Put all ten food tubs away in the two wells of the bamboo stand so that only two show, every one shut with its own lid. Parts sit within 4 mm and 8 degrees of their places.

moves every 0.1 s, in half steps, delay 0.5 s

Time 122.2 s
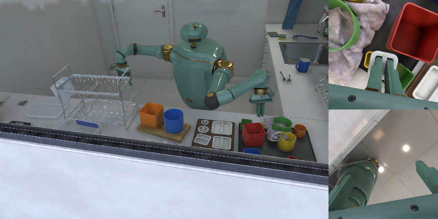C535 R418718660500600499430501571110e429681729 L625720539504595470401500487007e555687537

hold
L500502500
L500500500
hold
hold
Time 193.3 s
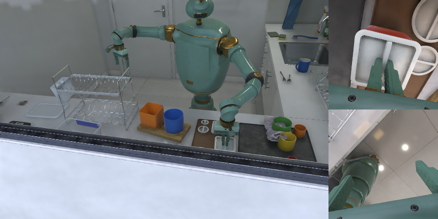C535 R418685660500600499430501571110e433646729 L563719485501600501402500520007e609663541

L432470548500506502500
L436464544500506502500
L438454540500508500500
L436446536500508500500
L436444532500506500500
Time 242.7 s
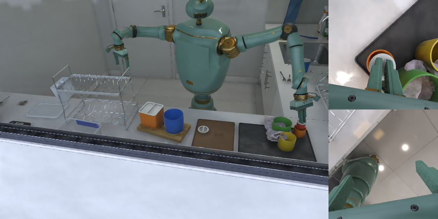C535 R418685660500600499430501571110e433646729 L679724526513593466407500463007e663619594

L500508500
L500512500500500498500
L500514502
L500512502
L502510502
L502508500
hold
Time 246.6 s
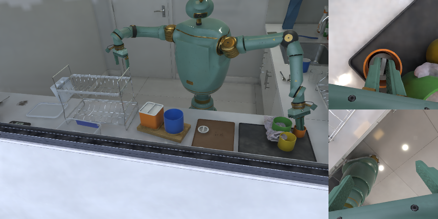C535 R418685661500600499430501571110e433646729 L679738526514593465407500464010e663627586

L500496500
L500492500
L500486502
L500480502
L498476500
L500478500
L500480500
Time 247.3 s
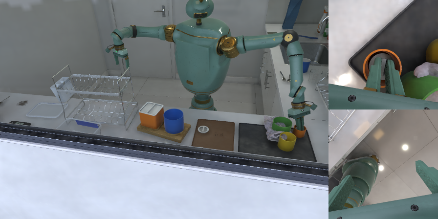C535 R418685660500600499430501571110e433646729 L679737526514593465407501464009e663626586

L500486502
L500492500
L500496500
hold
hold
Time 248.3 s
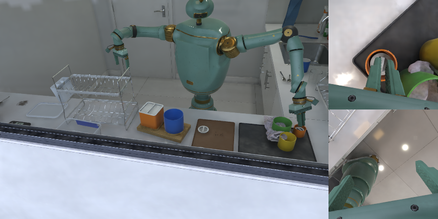C535 R418685660500600499430501571110e433646729 L679730526514593465407501464009e662621590

L480486486506530496500
L480498484506532496500
L480498482506534496500
L480496484506534496500
L478498484506534494500
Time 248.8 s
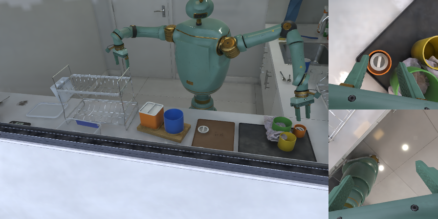C535 R418685661500600499430501571110e433646729 L677718525512593466405502470050e663617597

L478498484506534494500
L478496484506534496500
L480496484506534496500
L480498484506534494500
L478498486508534494500
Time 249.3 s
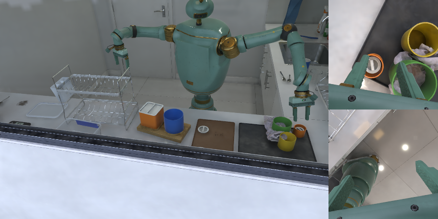C535 R418685661500600499430501571110e433646729 L672716520506595469400507501050e665621598

L478498486508532496500
L478496486506534496500
L480494488506534494500
L480496486506534494500
L480498486506534496500
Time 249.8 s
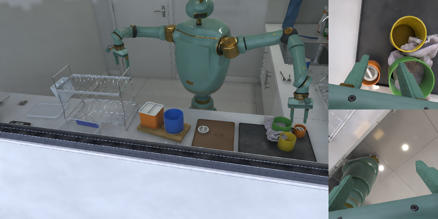C535 R418685661500600499430501571110e433646729 L665716516501596474407511534050e665625594

L482498486506534496500
L482496486506532496500
L480496486506532494500
L480498486506534494500
L482498484506534496500e492520476
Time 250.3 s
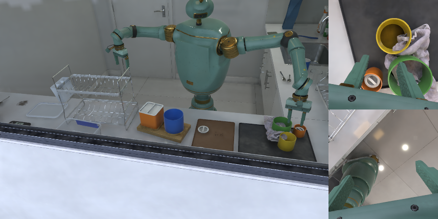C535 R418685661500600499430501571110e433646729 L659715511498598481425511566050e664629588

L482498484506534496500e492520476
L482498486506534494500e490516474
L480498486506534494500
L480496484506534494500
L482496484506532496500
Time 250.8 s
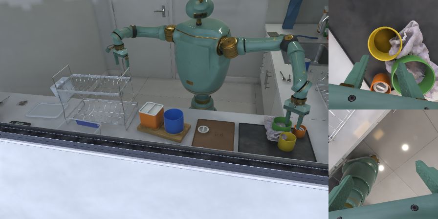C535 R418685661500600499430501571110e433646729 L654714508497599487448510585050e663632583

L482496486508532496500
L482496486506530496500
L486496488504526496500
L490498492504520496500
L492498494502514496500
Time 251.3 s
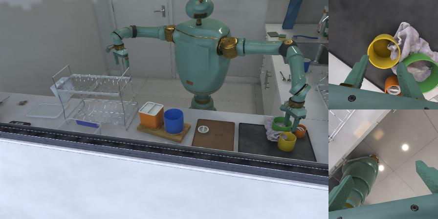C535 R418685661500600499430501571110e433646729 L648714504499600494479506598050e660636577

L496500496500508498500
L498500500500504500500
hold
hold
hold
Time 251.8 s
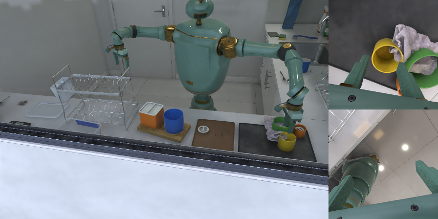C535 R418685660500600499430501571110e433646729 L644713500502600499504501600050e656639570

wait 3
L502500504500492500487
L504500510500484500500
L504500518500476500500
L504500524500468500500
L506502526500464500500
L508504528500464500500
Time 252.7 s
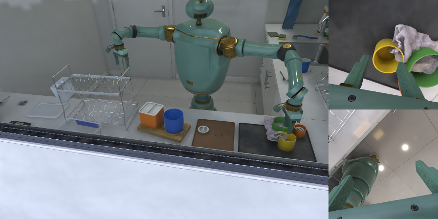C535 R418685660500600499430501571110e433646729 L644713500502600499505501600050e656639570

L506504526500466502500
L506504524500464502500
L506504524502464500500e508494516
L506504524502466500500
L506502524500466500500
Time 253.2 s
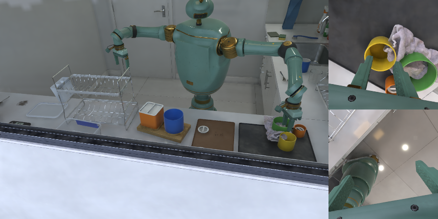C535 R418685661500600499430501571110e433646729 L645714505502600499480501598037e658636574

L508500526500464500500
L506502526500464500500
L506504526500464502500
L506502526500464502500
L506502526500466500500
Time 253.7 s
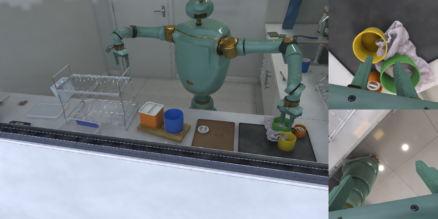C535 R418685660500600499430501571110e433646729 L647715512502600500446501584037e661632579

L508502524500466500500
L508504524500464500500
L508504524500464500500e504490516
L506502526500466500500
L506502524500466502500
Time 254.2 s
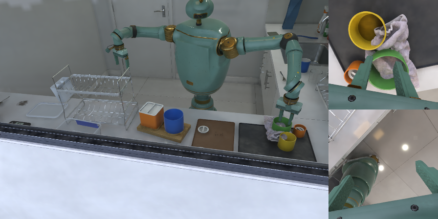C535 R418685660500600499430501571110e433646729 L649716519501600501421501561037e662627584

L508506524502468502500
L506512516502476500500
L504516510500484500500
L502520506
L500520502
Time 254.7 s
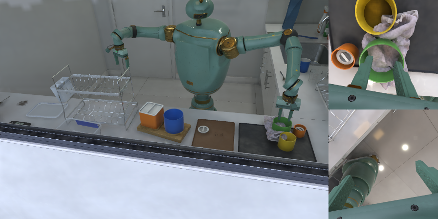C535 R418685660500600499430501571110e433646729 L651717525502600501406501534037e662624588

L500512500
hold
hold
hold
hold
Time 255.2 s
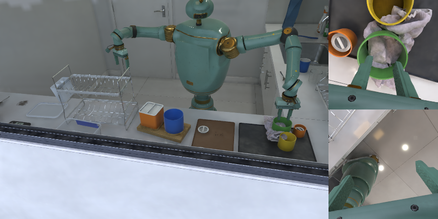C535 R418685661500600499430501571110e433646729 L652721529501600501401500515037e662623588

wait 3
L500508500
L500516500
L500526500
L502532500
L502532500
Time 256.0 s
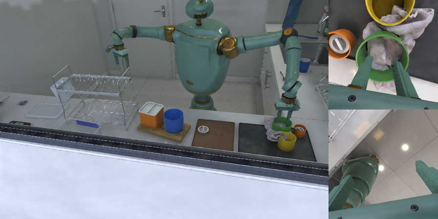C535 R418685661500600499430501571110e433646729 L652722529501600501401500515037e662624587

L500530500
L498526500
L498522500
L500514500
L500508502
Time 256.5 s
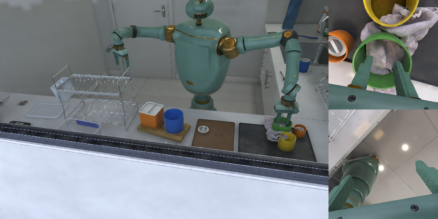C535 R418685661500600499430501571110e433646729 L652728529501600501401500515037e662626585

hold
L500500500
hold
hold
hold
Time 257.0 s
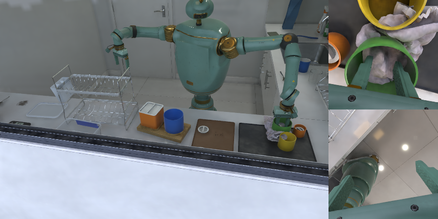C535 R418685660500600499430501571110e433646729 L652734529501600501401500515037e661629582

L500502500
L500506500
L500512500
L502514502
L502514502
L500510500
L500508500
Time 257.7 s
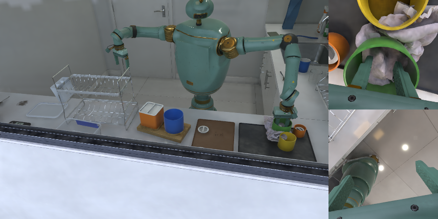C535 R418685661500600499430501571110e433646729 L652735529501600501401500515037e661629581

L502506500
hold
hold
hold
hold
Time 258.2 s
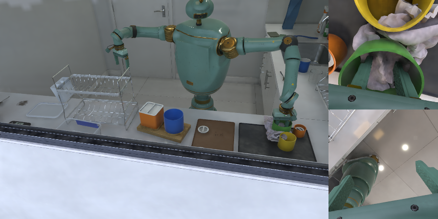C535 R418685661500600499430501571110e433646729 L652739529501600501401500515037e660631580

L500504500
L500508500
L500512502
L500512502
L500510500
L502508500
L502506500
hold
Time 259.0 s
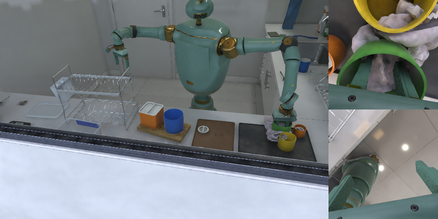C535 R418685661500600499430501571110e433646729 L652740529501600501401500515037e660632579

hold
L500504500500500498490
L500504500500500498490
L500502500500500500490
L500502500500500500490
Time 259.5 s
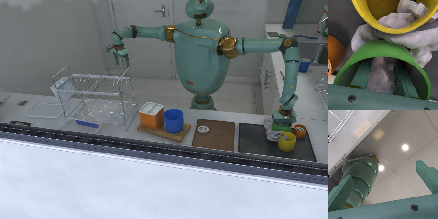C535 R418686661500600499430501571110e433646729 L652742529500600501401500515037e660633578

L500502500500500500491
L500502500500500500491
L498502500500500502495e504506504
hold
hold
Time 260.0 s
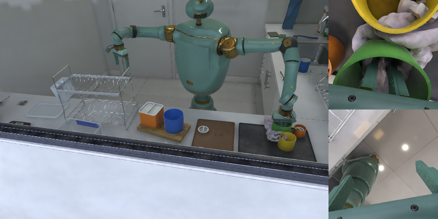C535 R418685661500600499430501571110e433646729 L652742529501600501401501515018e660633578

hold
hold
L500504498500500500490
hold
hold
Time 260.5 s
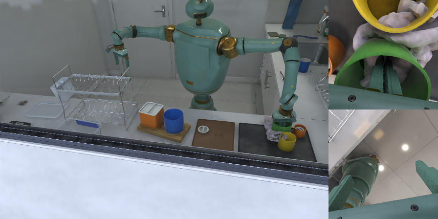C535 R418685661500600499430501571110e433646729 L652742529501600501401501515004e660633579

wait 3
L500498500
L500492500
L500484500
L498476498
L500472498
L502472500
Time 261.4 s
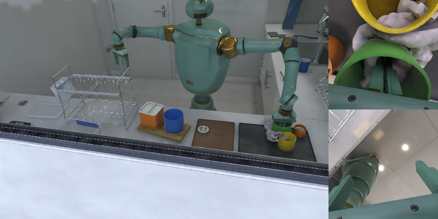C535 R418685661500600499430501571110e433646729 L652742529501600501401501515003e660633578

L500472500
L498472500
L492472502500502500500
L488476502500506500500
L484478502500510500500
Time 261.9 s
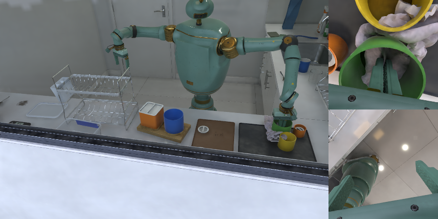C535 R418685660500600499430501571110e433646729 L652737529501600501401501515003e661630581

L482480502500510500500
L480478502500510500500
L482478502500510500500
L480482504502512500500e504500508
L478484504500514500500e504502506
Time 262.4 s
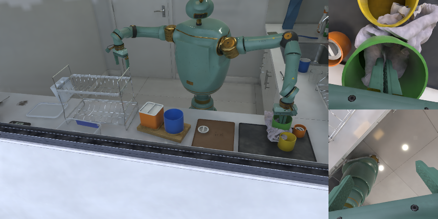C535 R418685661500600499430501571110e433646729 L650729529501600501402501518003e662626584

L476488504500514502500
L474492506500516502500
L474494506500518500500
L474492506500518500500
L474494506500516500500
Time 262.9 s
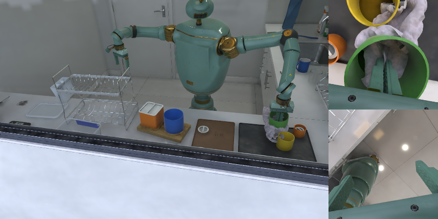C535 R418685661500600499430501571110e433646729 L646724530502600501404501527003e662625586

L474494506500516500500
L474494504500518500500
L474492504500518502500
L474492504500516502500
L476494504500516500500
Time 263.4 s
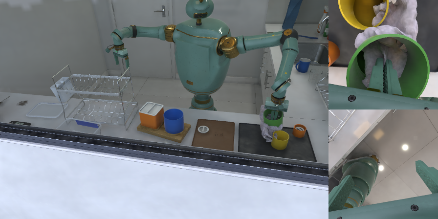C535 R418685660500600499430501571110e433646729 L638722531501600501409501541003e662624586

L480494504502514500500
L484494502500510500500
L488496502500508500500
L494498502
L498498502500502500500
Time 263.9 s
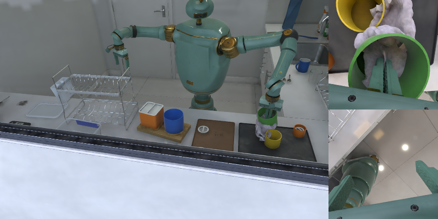C535 R418685660500600499430501571110e433646729 L630720532501600500417501556003e661624585

hold
hold
hold
hold
hold
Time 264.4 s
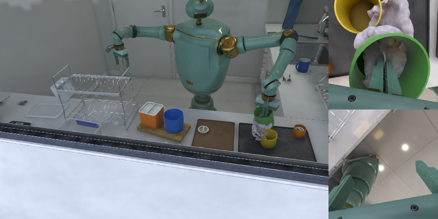C535 R418685660500600499430501571110e433646729 L627720532501600501422501562003e661624584

L500498500
hold
hold
hold
hold
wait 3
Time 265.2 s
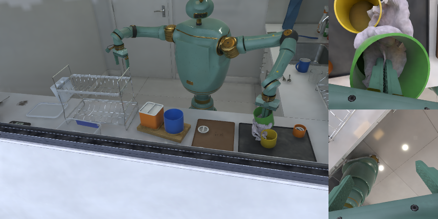C535 R418685660500600499430501571110e433646729 L627720532502600501422501562003e661624584

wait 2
L500494500500504500500
L500486498500508500500
L498480494500510500500
L498476492500512500500
L498474492500512500500
L496474492500512500500e502504506
L496474490500514500500
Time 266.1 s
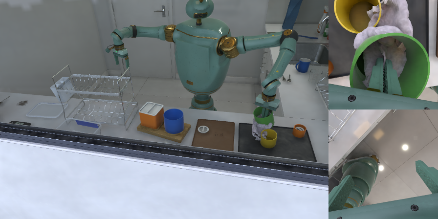C535 R418685660500600499430501571110e433646729 L627719532502600501423501564003e661624584

L498476492500514500500
L496480496500516500500
L496486500500520500500
L494490502500522500500
L494492502500520500500
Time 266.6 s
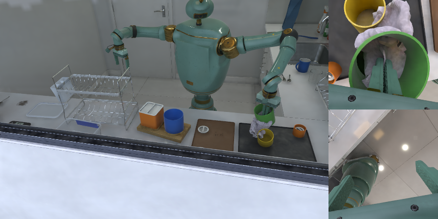C535 R418686660500600499430501571110e433646729 L626712530502600500431501573003e661624585

L494492504500520500500
L494490504500522502500
L496490504500522502500
L496492504500520500500
L496492504500520500500
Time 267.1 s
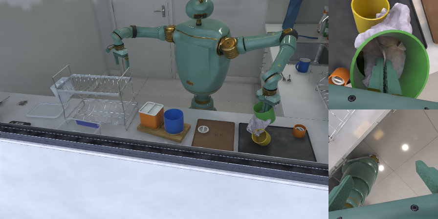C535 R418685660500600499430501571110e433646729 L625708529502600500444501583003e661624586

L494490504500522500500
L494490504500522500500
L496490504500522500500
L496490504500520500500e504508502
L494492504500518500500
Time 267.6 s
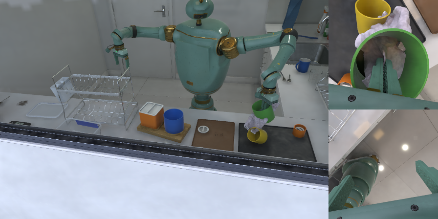C535 R418685660500600499430501571110e433646729 L623706530501600500463501593003e662624587

L496494502500516500500
L496494500500514500500
L496496500500510500500
L498498502500506500500
hold
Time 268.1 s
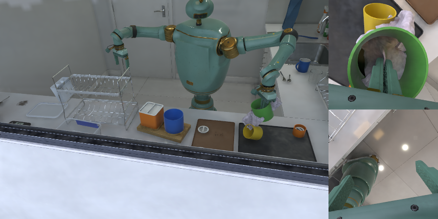C535 R418685660500600499430501571110e433646729 L622704531502600500481501598003e663625587

hold
hold
hold
hold
hold
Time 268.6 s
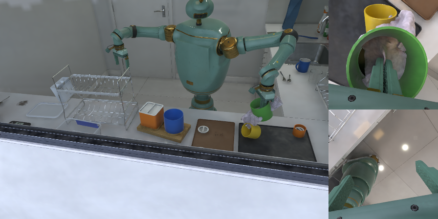C535 R418685660500600499430501571110e433646729 L621704531502600499489501599003e663625587

hold
hold
hold
hold
hold
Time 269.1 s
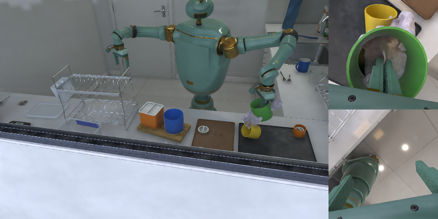C535 R418685660500600499430501571110e433646729 L621704531502600500489501599003e663625587

hold
hold
hold
hold
E488510
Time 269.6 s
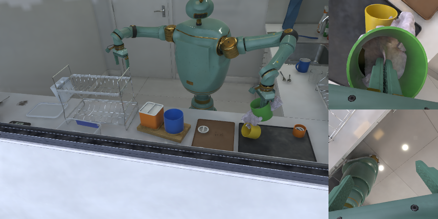C535 R418685660500600499430501571110e433646729 L621704531502600500489501599003e663625587

E464531
E437554
E425564
E436554
hold
hold
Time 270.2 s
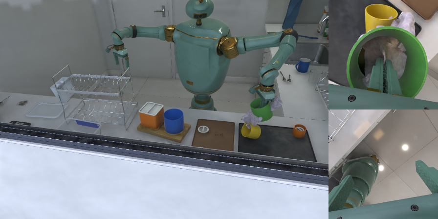C535 R418685660500600499430501571110e433646729 L621704531502600500489501599003e663625587

hold
hold
hold
hold
hold
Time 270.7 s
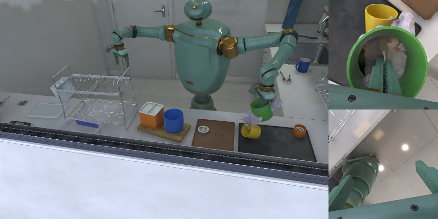C535 R418685660500600499430501571110e433646729 L621704531502600500489501599003e663625587

L491494503500504500500
L482490509500508500500
L471484515500512500500
L463480520500516500500
L459480521500518500500
L459482521501516502500
L458488520501514502500e497508486
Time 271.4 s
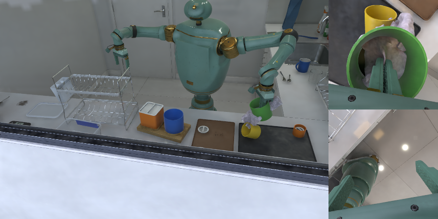C535 R418685660500600499430501571110e433646729 L619703532502600499491501600003e662625587

L456492518501512502500e494512479
L456496518500510500500e491510476
L454500519500510500500
L454500519500510500500
L456498520501508502500
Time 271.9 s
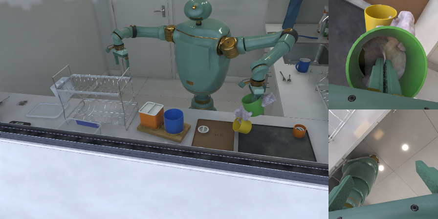C535 R418685661500600499430501571110e433646729 L608698538501600499506501600003e661625584

L456496520501508502500
L456496518500508500500
L456498520500508500500
L459498521500508500500
L459498521501510502500
